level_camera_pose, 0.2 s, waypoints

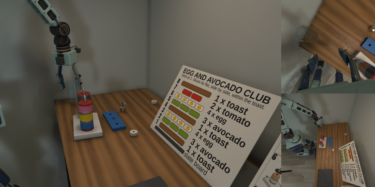R -351 330 1018, 4 99 10, 95 0 -30, 84. Base. Camera 452, 0 34 94, 100 -1 0
R412582504504599510595500470084 B500500500

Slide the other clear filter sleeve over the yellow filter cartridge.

R410579514501599511600500493084
